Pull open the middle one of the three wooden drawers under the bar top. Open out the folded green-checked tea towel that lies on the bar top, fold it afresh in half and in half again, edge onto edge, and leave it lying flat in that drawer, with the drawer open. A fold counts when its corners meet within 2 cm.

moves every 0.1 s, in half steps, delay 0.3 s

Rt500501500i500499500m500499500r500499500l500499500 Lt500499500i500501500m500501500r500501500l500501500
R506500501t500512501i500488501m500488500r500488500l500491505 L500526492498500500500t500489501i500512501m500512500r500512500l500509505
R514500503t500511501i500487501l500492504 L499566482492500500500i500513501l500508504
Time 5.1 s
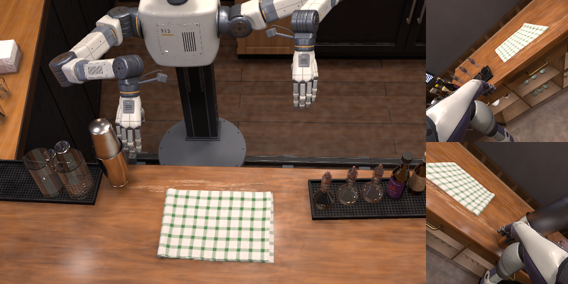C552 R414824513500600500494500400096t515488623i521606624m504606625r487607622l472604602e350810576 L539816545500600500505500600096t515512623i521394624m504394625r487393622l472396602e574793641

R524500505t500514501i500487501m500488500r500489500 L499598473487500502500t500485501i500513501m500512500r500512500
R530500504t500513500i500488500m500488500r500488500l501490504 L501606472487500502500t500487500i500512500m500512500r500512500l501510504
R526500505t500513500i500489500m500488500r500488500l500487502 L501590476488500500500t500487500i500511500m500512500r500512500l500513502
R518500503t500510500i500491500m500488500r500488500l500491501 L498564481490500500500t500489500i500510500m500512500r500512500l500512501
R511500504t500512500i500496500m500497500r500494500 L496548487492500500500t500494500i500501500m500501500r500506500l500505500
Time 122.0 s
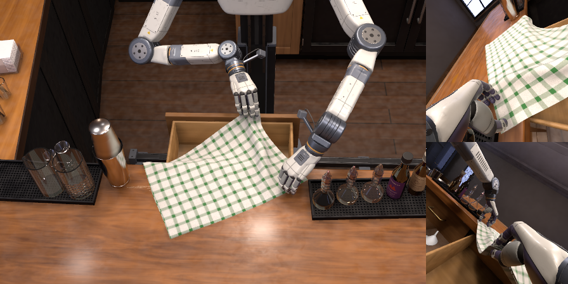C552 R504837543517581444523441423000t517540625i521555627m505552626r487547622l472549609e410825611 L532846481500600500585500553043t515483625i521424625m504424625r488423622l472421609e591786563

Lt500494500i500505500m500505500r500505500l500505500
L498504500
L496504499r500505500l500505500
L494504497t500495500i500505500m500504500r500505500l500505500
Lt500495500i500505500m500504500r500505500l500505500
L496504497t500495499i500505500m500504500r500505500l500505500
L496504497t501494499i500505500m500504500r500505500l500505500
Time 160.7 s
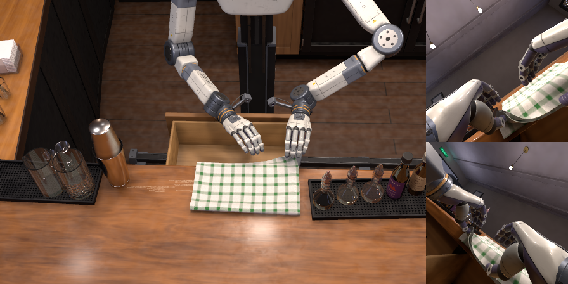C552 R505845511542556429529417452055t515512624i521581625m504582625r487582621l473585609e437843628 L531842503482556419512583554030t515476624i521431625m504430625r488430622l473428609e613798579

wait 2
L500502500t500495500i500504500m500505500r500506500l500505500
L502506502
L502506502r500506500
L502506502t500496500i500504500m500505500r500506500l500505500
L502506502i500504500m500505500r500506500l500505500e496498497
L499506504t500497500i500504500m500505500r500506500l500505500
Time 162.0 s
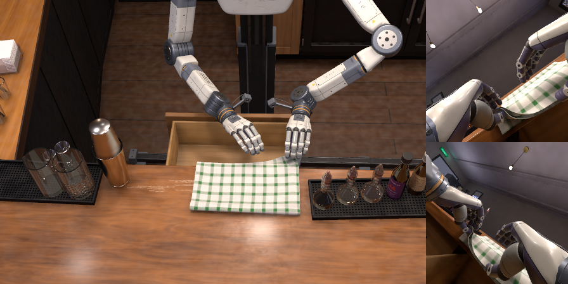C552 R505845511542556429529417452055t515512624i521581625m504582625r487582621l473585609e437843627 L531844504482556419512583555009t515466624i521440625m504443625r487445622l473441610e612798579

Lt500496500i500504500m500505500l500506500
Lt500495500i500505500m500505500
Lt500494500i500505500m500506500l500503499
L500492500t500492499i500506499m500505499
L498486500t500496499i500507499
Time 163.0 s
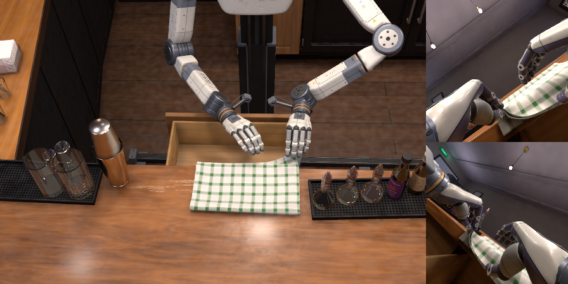C552 R505845511542556429529417452055t515512624i521581625m504582625r487582621l473585609e437843627 L531842504482556419512583554000t515465626i521450626m504450627r487453622l473451609e613798579

L490470480i500517492e494484487
L490476480
L491480482
hold
L498496498
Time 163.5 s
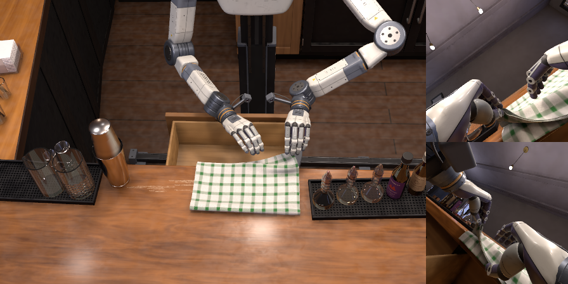C552 R505845511542556429529417452055t515512624i521581625m504582625r487582621l473585609e437843627 L529834500482556419512583554000t514462626i519448626m502450627r487453622l473451609e613794577

L500500500
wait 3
R503504494t500506500i500495500m500495500r500495500l500496500
R508510489
R513512484i500495500m500495500r500495500l500496500
R516512481t500504500i500496500m500495500r500495500l500496500
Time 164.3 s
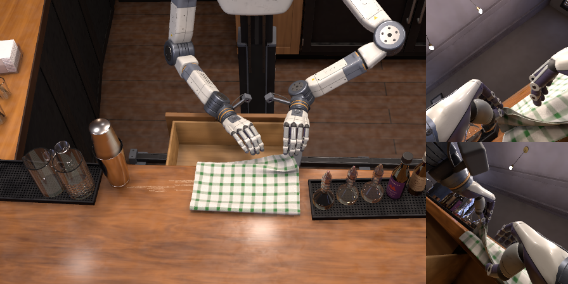C552 R505845511542556429529417452055t515512624i521581625m504582625r487582621l473585609e437844628 L528832499482556419512583554000t514462626i520448626m502449627r487453622l473451609e612793576

R514508478i500499500m500499500l500495500
R512506478t501513498i500494499m500497499
R510502480t500505499i500498500
R508498479t501514497i500492499m500494499
R505492485t499494501i500502501m500500501
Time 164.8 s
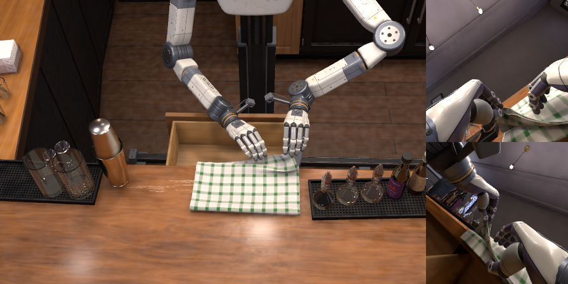C552 R508848506542556429528417452041t515519624i521575625m504575625r488575621l473578609e436841621 L528832499482556419512583555000t514462626i520448626m502449627r487453622l473451609e612793576

R498484489m500501501
R489478492i500504501
R481478492
R471480492500502500500
R462482495500504500500
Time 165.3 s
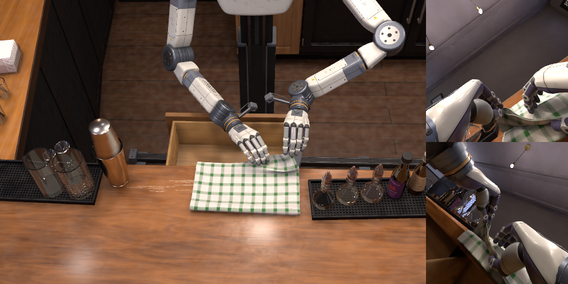C552 R509847502543556429529417452033t515524624i521572625m504573625r488574621l473576609e438840617 L528832499482556419512583555000t514462626i520448626m502449627r487453622l473451609e612793576

R453488499500506500500
R447494502500506500500e490506522
R442496503500508500500e482504521
R442498503500508500500e476500520
R440498503500508500500e474498519
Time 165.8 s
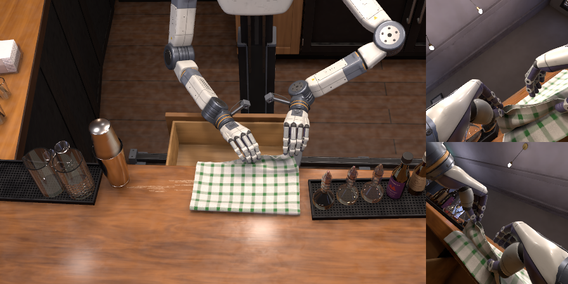C552 R500842501540556428527417451038t515520624i521573626m504573625r488574621l473576609e437841621 L528832499482556419512583554000t514462626i520448626m502449627r487453622l473451609e612793576

R440498503500508500500e476498518
R440500505500508500500e480502521
R442500505500510500500e484502521
R442498505500508500500e476498520
R444496505500506500500e464492516
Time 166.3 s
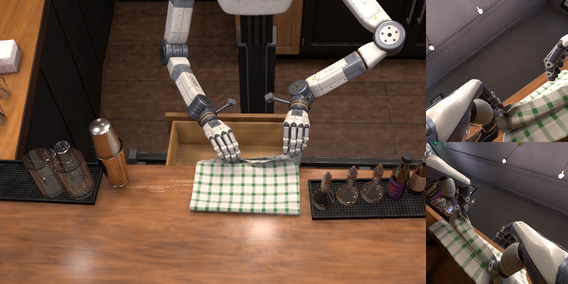C552 R486841501536556425524417450038t515520624i521573626m504573625r488574621l473576609e432841625 L528832499482556419512583554000t514462626i520448626m502449627r487453622l473451609e612793576

R450498507500504500500
R458498508
R468496510
R476496510
R486498508
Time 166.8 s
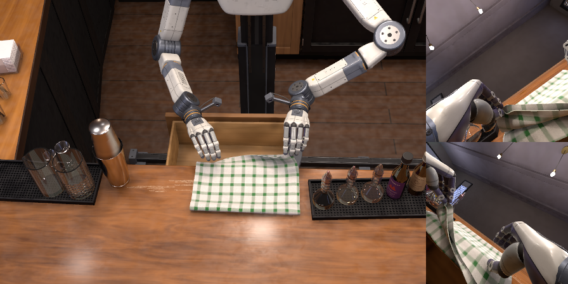C552 R471840503531556423521417448038t515520624i521573626m504573625r488574621l473576609e424840629 L528832499482556419512583554000t514462626i520448626m502449627r487453622l473451609e612793576

hold
hold
hold
hold
R503500507500502500500t500497500i500503500m500503500r500503500l500503500
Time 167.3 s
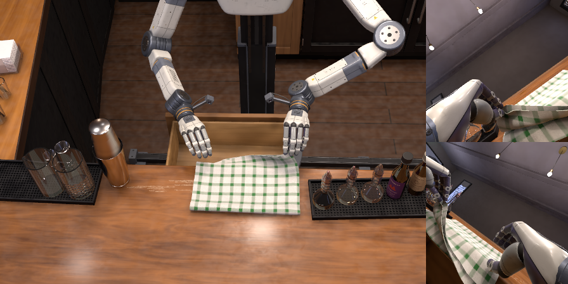C552 R465840505531556423521417448038t515520624i521573626m504573625r488574621l473576609e417837631 L528832499482556419512583554000t514462626i520448626m502449627r487453622l473451609e612793576

R499504514504508501500t500485500i500515500m500515500r500515500l500514500e587542537
R496510520506510503500t500474500i500524500m500525500r500523500l500521497e602544544
R494516521506510503500t500478500i500521500r500520500e578530538
R495520517504510503500i500512499r500512500l500509496e554518529
R496524511504510501500l499506497e548514524
R497526506506510501500e546510515
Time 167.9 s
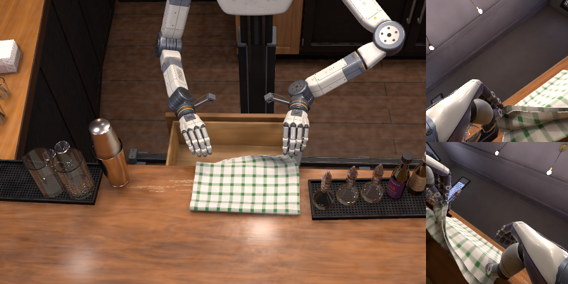C552 R465841508526558423519419445075t515502625i521592626m504592626r487592622l473593608e433844638 L528832499482556419512583554000t514462626i520448626m502449627r487453622l473451609e612793576

R500528500506510501500m500501500e543506510
R502530498502510500500e535504507
R503528494500510500500e524504503
R502526490
R501522484
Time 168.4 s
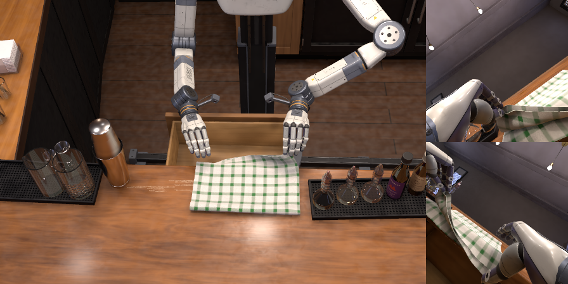C552 R463847510520561424515421440090t515494624i521599625m504599625r487599622l473596606e442846641 L528832499482556419512583554000t514462626i520448626m502449627r487453622l473451609e612793576

R500518480
R502514478
R503506476
R505500473
R505496473
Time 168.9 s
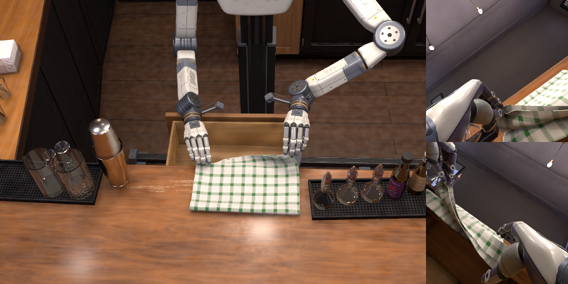C552 R464854506516561423512421440090t515494624i521599625m504599625r487600622l473596606e441846638 L528832499482556419512583554000t514462626i520448626m502449627r487453622l473451609e612793576

R503494472
R501494476
R502494480
R502494492
R500492502
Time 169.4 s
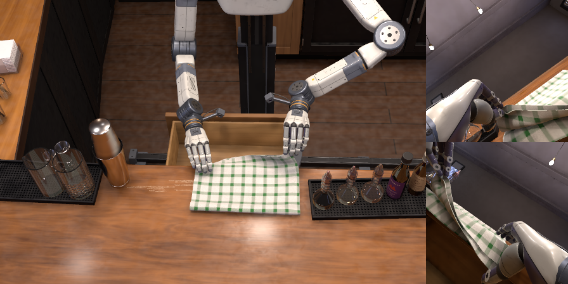C552 R465854500517561423513421440090t515494624i521599625m504599625r487600622l473596606e441845632 L528832499482556419512583554000t514462626i520448626m502449627r487453622l473451609e612793576

R500488510
R502486513
R501484515
R501482515
R501480515
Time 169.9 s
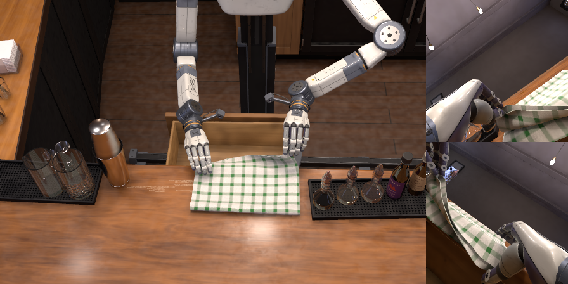C552 R465851499517562423513421440090t515494624i521599625m504599625r487600622l473596606e445846631 L528832499482556419512583554000t514462626i520448626m502449627r487453622l473451609e612793576

R500478512
R500478510
R500476508
R501476504
R500476500
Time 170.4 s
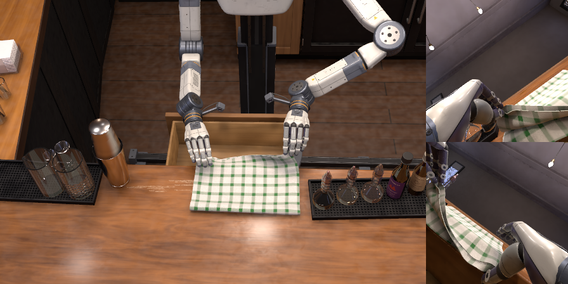C552 R465847502516561423513421440090t515494624i521599625m504599625r487600622l473596606e449846634 L528832499482556419512583554000t514462626i520448626m502449627r487453622l473451609e612793576

R499476496
R500478492e505498487
R500482490e497496485
R500486490e494496487
R499492494e495498493
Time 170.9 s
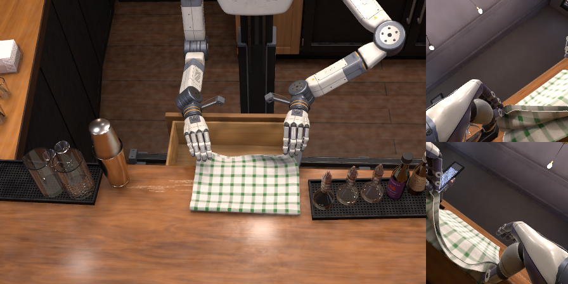C552 R465840503516561423513421440090t515494624i521599625m504599625r487600622l473596606e454846633 L528832499482556419512583554000t514462626i520448626m502449627r487453622l473451609e612793576

Re496500497
hold
hold
hold
R500502500t500505500i500494500m500495500r500496500l500495502
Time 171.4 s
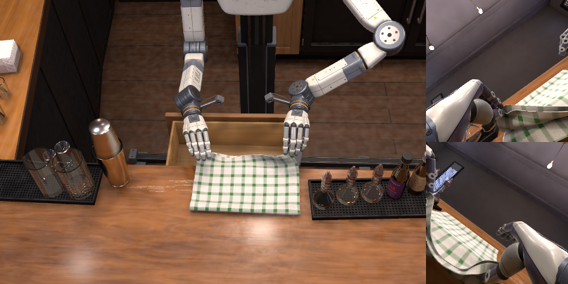C552 R465838501516562423513421440090t515494624i521599625m504599625r487600622l473596606e453846632 L528832499482556419512583554000t514462626i520448626m502449627r487453622l473451609e612793576

R498506502e483500503
R499508504498500500500i500494500r500496500l500494502e475500505
R499506504t500504500i500495500m500495500r500496500l499495501e476500508
R499506504t500505500i500494500m500495500r500496500l499497500
R499506504498500500500i500494500m500495500r500496500l499500499
R499506504t500504500i500494500m500495500r500496500l499502498
R499504504t500504500i500494500m500495500r500496500l499503498
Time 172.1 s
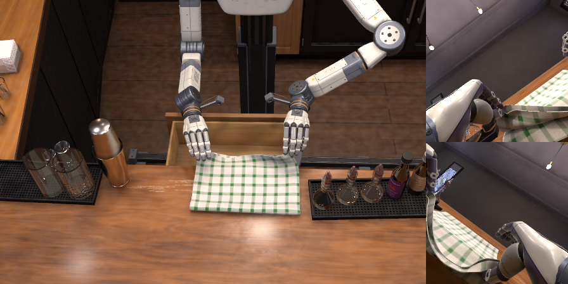C552 R465839502516561422512421441076t515500625i521591625m504593625r487594622l473585610e448846633 L528832499482556419512583554000t514462626i520448626m502449627r487453622l473451609e612793576

R499504506498500500500t500504500i500495500m500495500r500496500
R499504506t500504500i500495500m500495500r500496500l500497499
R499506504t500504500i500495500m500495500r500495500l500495500
R499506504498500500500t500504500i500495500m500495500r500495500l500494500
R499506504t500505500i500495500m500495500r500495500l500494500
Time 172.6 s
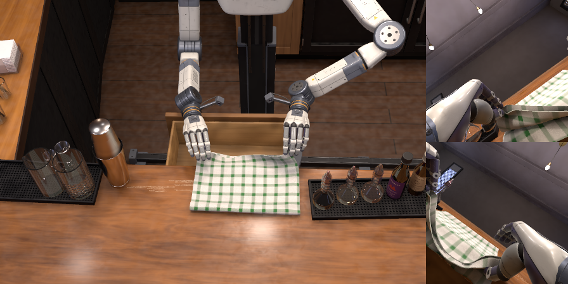C552 R465840503517560421512420442063t515506624i521582625m504586625r488588622l472585609e447846634 L528832499482556419512583554000t514462626i520448626m502449627r487453622l473451609e612793576

R499506504t500504500i500495500m500495500r500495500l500494500
R499506504498500500500t500505500i500495500m500495500r500495500l500494500
R499506506t500505500i500495500m500495500r500495500l500494500
R497506506t500505500i500495500m500495500r500495500l500495500
R499504504498500500500t500505500i500495500m500495500r500495500l500495500
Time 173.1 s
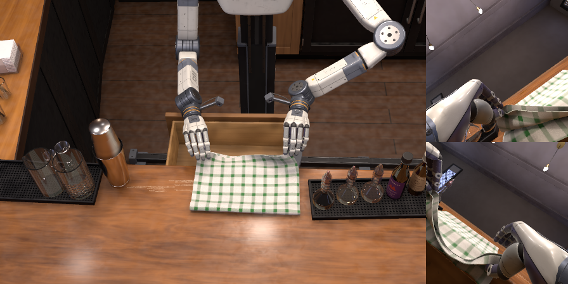C552 R465841504517558421512419443048t515513624i521574625m504577626r488580622l473575609e444846636 L528832499482556419512583554000t514462626i520448626m502449627r487453622l473451609e612793576

R499504504t500505500i500495500m500495500r500494500l500495500
R499506504t500505500i500495500m500495500r500494500l500495500
R499506504498500500500t500505500i500495500m500494500r500494500l500495500
R499506504t500505500i500495500m500494500r500494500l500495500
R499506504t500505500i500495500m500494500r500494500l500495500
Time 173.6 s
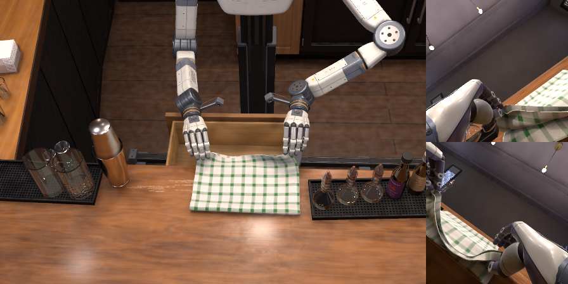C552 R464843505517557420512418444033t515520625i521566625m504569626r488572622l472567609e442846637 L528832499482556419512583554000t514462626i520448626m502449627r487453622l473451609e612793576

R499506504t500506500i500495500m500494500r500494500l500495500
R499506504498500500500t500506500i500495500m500494500r500494500l500495500
R499506504t500506500i500495500m500494500r500494500l500495500
R499506504t500506500i500495500m500494500r500494500l500495500
R499504504t500506500i500495500m500494500r500494500l500495500
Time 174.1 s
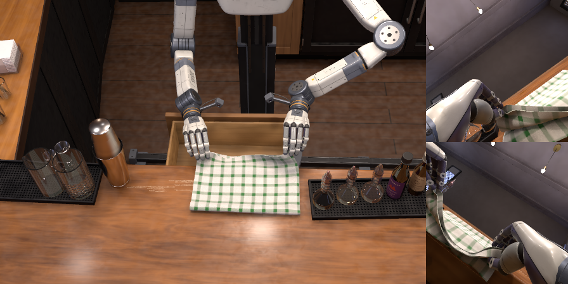C552 R464844506517556419511417445017t515528625i521558625m504560626r488563622l472559609e439846638 L528832499482556419512583554000t514462626i520448626m502449627r487453622l473451609e612793576

R499504504t500506500i500494500m500494500r500494499l500495500
R500506502t500506499i500494499m500494499r500494499l500495500
R500506502t499507499i500494498m500494499r500494500
R499506504t500504499i500498499m500498499r500495500
Rt501516495i499492497m500496498
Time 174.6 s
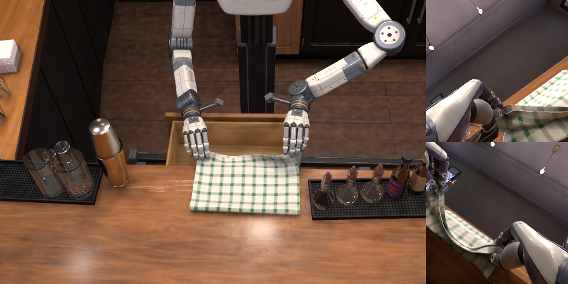C552 R464845507517556419511417445002t515535625i521552626m504552626r488553622l472552609e438845639 L528832499482556419512583554000t514462626i520448626m502449627r487453622l473451609e612793576

Rt502528489i498486494m501493495
R500492498t504535484i498481492m501490495
R499484494m501490495 L502498500
R500478492 L504498499
R500476490i499482492 L506498499
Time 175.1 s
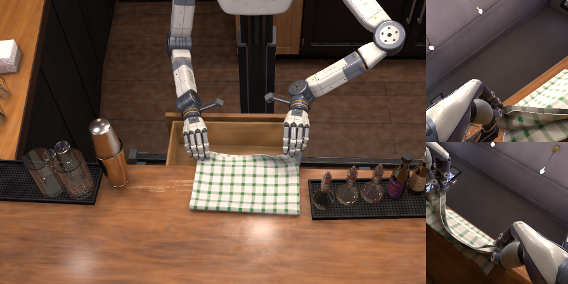C552 R464846508517556419511417445000t515536625i519551626m504550626r488547621l472549609e437845640 L528832499482556419512583554000t514462626i520448626m502449627r487453622l473451609e612793576

R500470488 L508498500
R499466485 L510496500
R499466482502500500500 L511496496502500500500
R499466482t504535484m500490495 L513498494
R499470484502500500500 L513500494
